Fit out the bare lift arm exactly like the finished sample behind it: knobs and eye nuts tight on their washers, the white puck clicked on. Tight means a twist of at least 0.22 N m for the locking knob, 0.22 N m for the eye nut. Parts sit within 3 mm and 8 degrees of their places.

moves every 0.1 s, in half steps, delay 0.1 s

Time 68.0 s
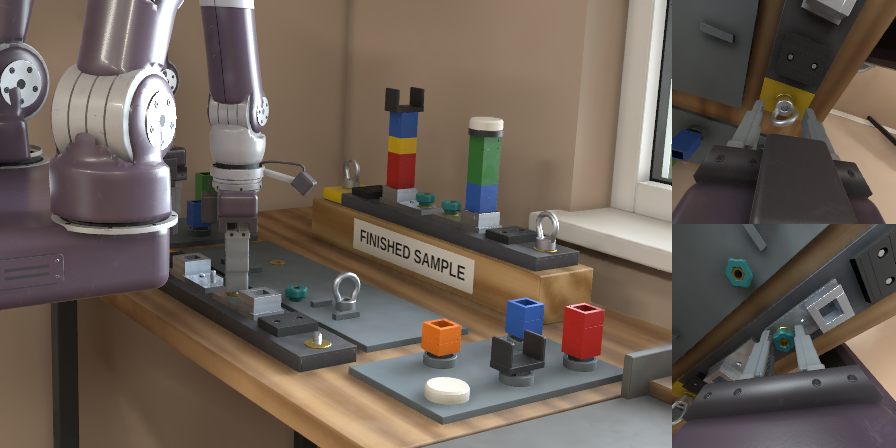C512 R470594603501600499500499400031e460472579 L434590660500600501433501426056e416468641

R496500499502612500500 L500498498500390500500
R496500499502614500500 L500500498500390500500
R496498501500614500500 L500500500500390500500
R498498500500604500500 L500498500500388500500
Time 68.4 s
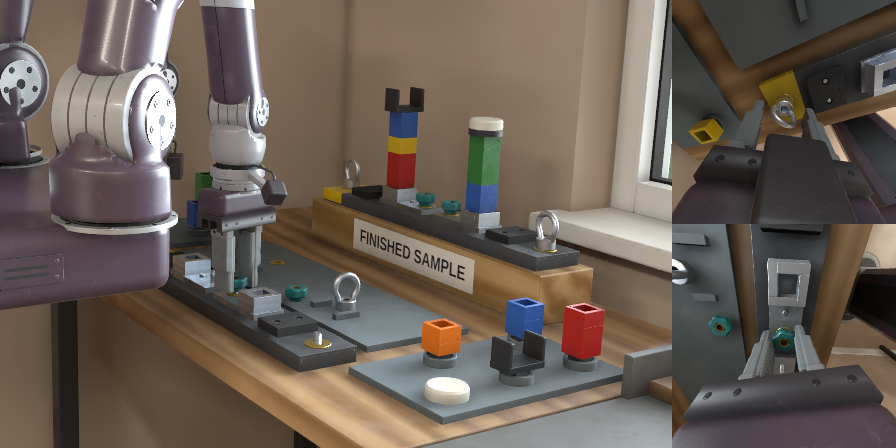C512 R470594603500600499424499435031e460472578 L434590660500600501512501401056e417468641

R498498500502564500500 L498498498500388500500
R498498500502522500514 L498498498500388500500
R498498500502502500511 L500498498500390498500
L500498498500390498500
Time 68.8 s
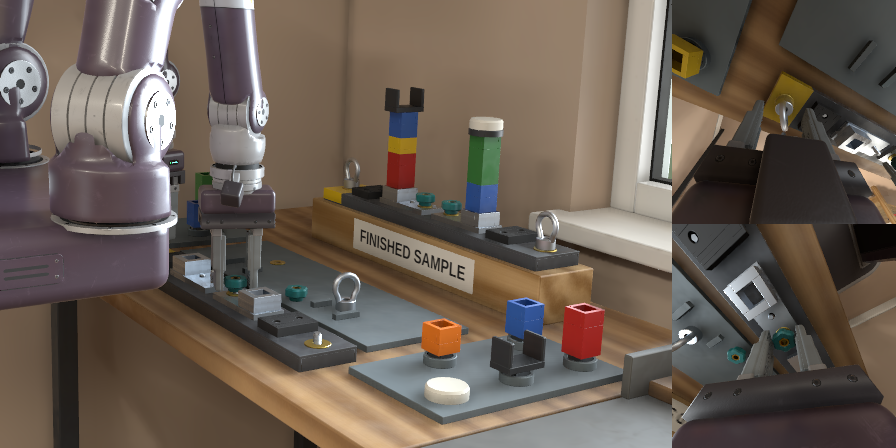C512 R470594603500600499402500481045e460472578 L434590660500600501583501444056e417468641

L500498498500388500500
R500500498500492500500 L500498498500388500500
R500500498500452500500 L500498498500388500500
R500498498500410500500 L500498498500390500500
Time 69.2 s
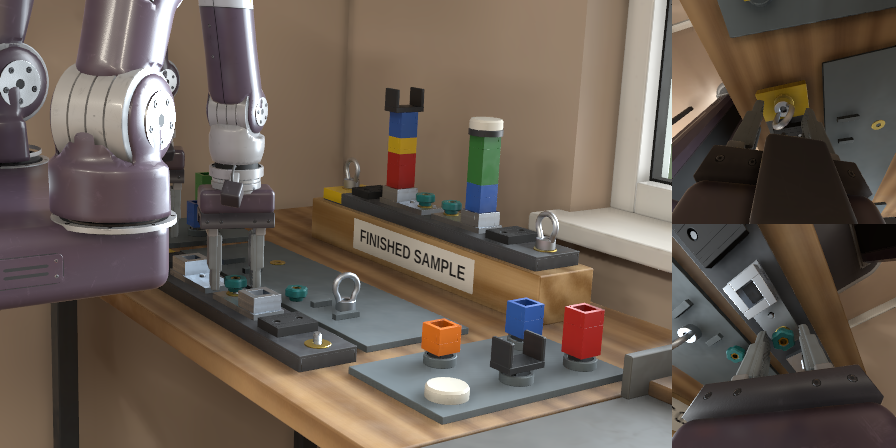C512 R470594603500600499402500478042e460472578 L434590660500600501596500527056e417468641

R500498498500390500500 L500498498500390500500
R500498498500386500500 L498498498500390500500
R498500498500386500500 L498498498502388500500
R498500498500388500500 L500500498502388500500
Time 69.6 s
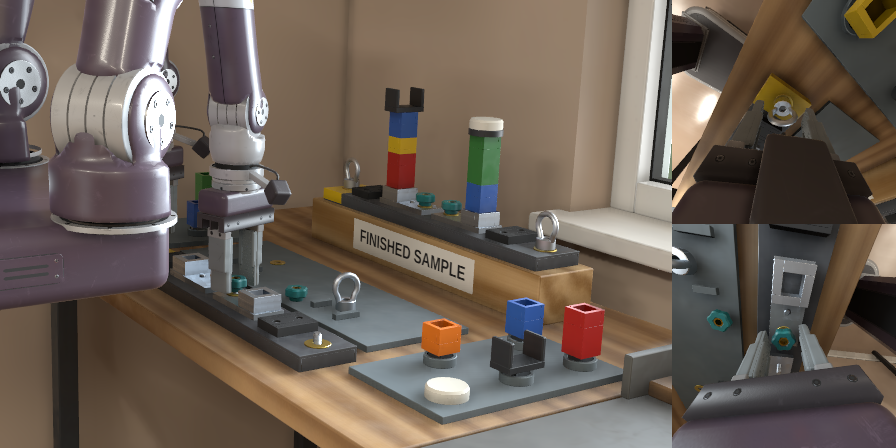C512 R470594603500600499446499416042e460472578 L434590661500600500543500590056e417468641

R500498498500388500500 L500500498500390500500
R500498498500386500500 L500498498500396500460
R500498498500386500500 L500498498500436500460
R500498498500388500500 L500498498502480500460
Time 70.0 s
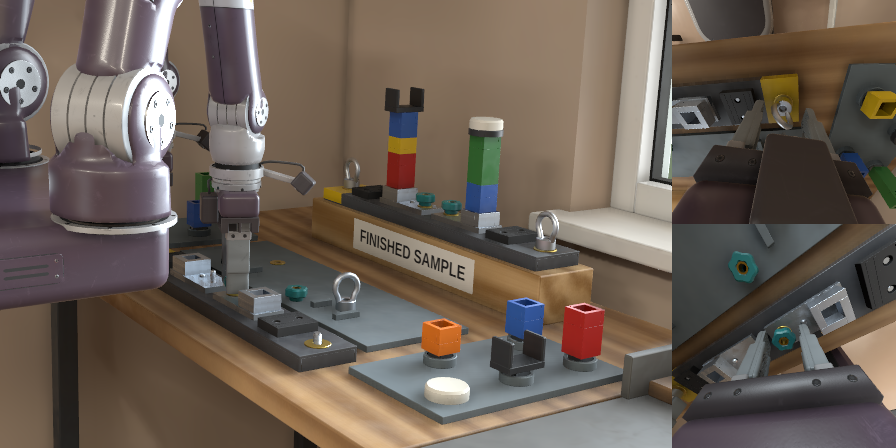C512 R469594603500600500530500405042e460472578 L434590661500600500461500592056e417468641

R500500498500388500500
R500500498500388498500 L500498498500502500500
R500498498500388498500
R498498498500388500500 L500498498500502500470
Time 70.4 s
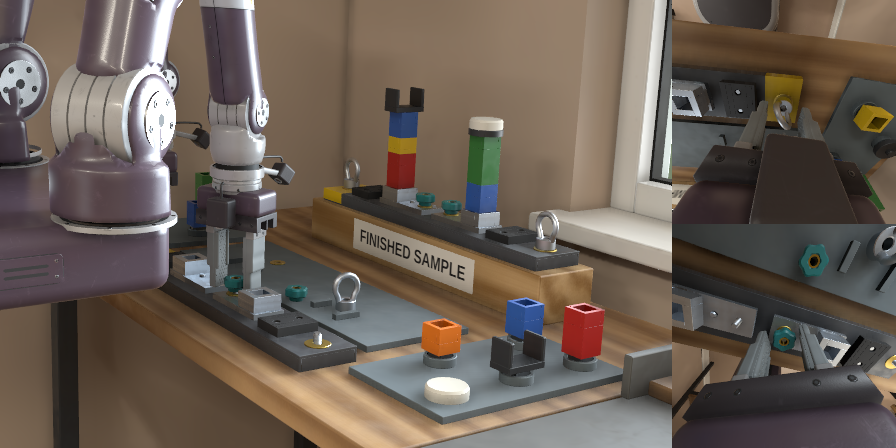C512 R470594603500600500592500461042e460472578 L434590660500600501454499589030e417468641

R498498498500386500500
R500500498500388498500 L500498500500508500500
R500500498500386498500 L500498500500546500500
R500498500500386500500 L500498500500588500500
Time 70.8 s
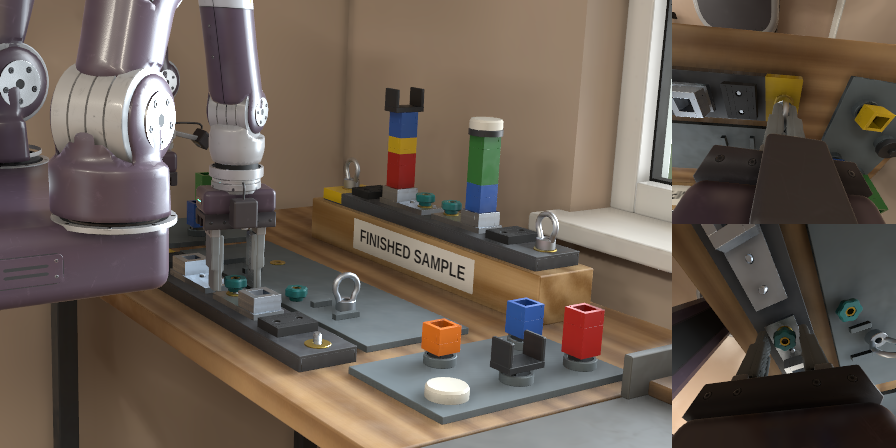C512 R469594603500600500589500545042e460472578 L434590660500600500456500590008e417468641

R500498500500388500500 L500498500500608500500
R500498498500388498500 L500498500500612500500
R500500498500386498500 L500498500500612500500
R500500498500388500500 L500498500500612500500
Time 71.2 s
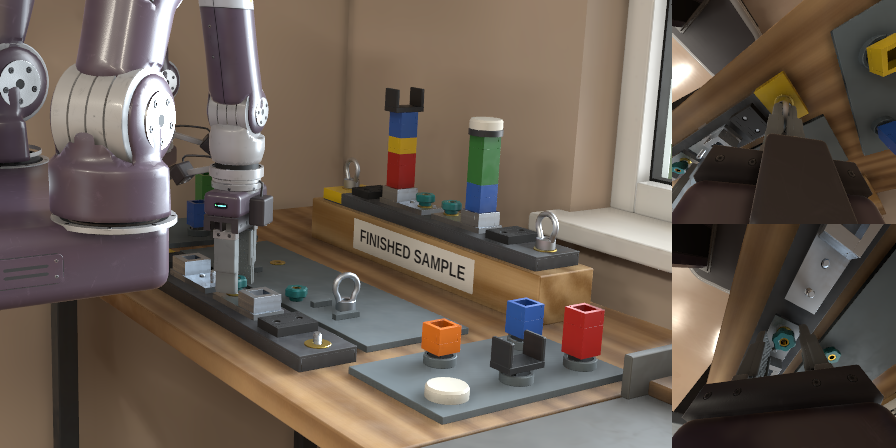C512 R469594603500600499522500598042e460472578 L434590660500600501529500596008e417468641

R500498498500388500500 L500498500500614500500
R500498498500394500493 L500498500500614500500
R500498498500436500500 L500498500500614500500
R500500498500480500465 L500498500500614500500
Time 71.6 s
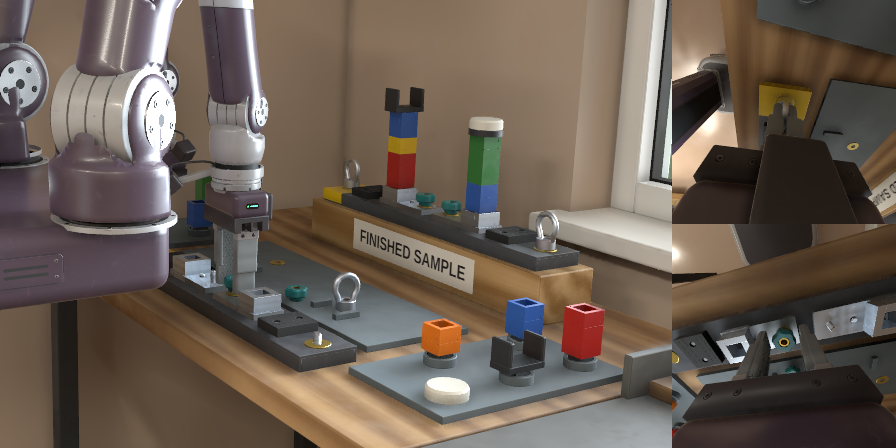C512 R469594603500600499442500581035e460472578 L434591660500600501591500541008e417468641

L500498500500612500500
L500498500500612500500
L500498500500612500500
R500500498500510500500 L500498500500614500500
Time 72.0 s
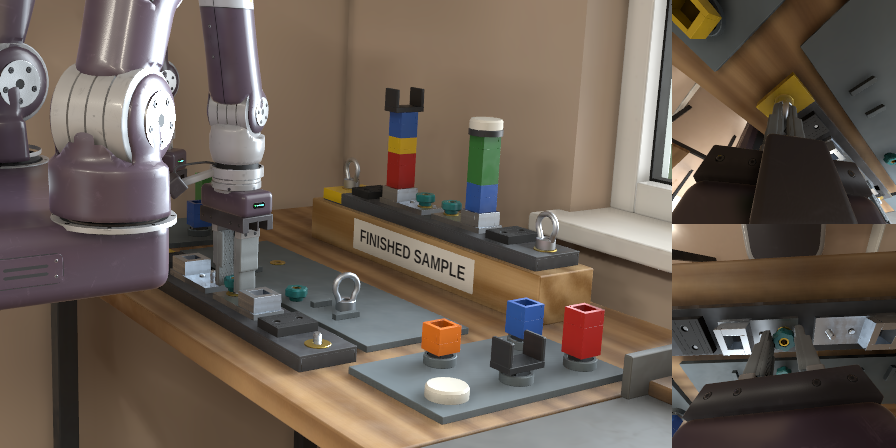C512 R470594603500600499435500576031e460472578 L434591660500600501591500458008e417468642

R500500498500548500500 L498498500500614500500
R500500498500590500500 L498498500500614500500
R500500498500608500500 L498498500500614500500
R500500498500612500500 L498498500502612500500
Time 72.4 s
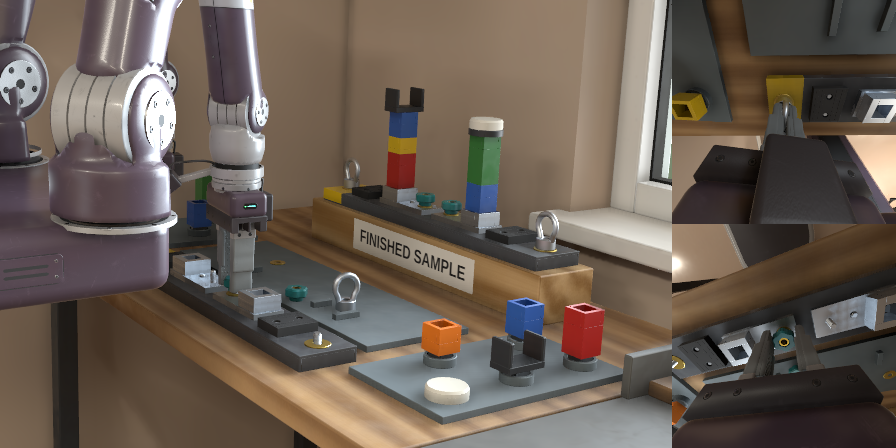C512 R469594603500600499466501594031e460472578 L434591660500600500526500403008e417468642

R500500498500614500500e503498508 L498498500502612500500e497500496
R500500498500614500500 L498498500502612500500
R500500498500614500500 L498498500502614500500
R500500498500612500500 L498498500502614500500
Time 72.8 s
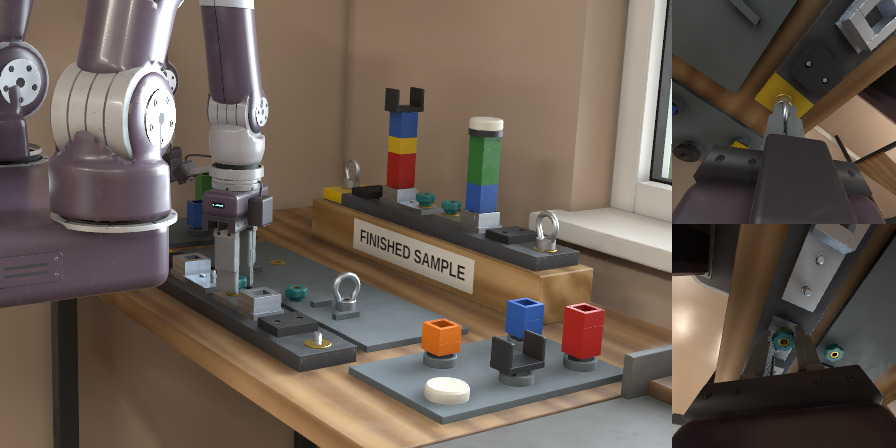C512 R470594603500600499550501587031e460471579 L434591660500600500444500417008e417468642

R500500498500614500500 L498498500502614500500
R500500498502614500500 L498498500502612500500
R499500496502614500500 L498498500502612500500
R499500496500606500500 L498498500502606500500
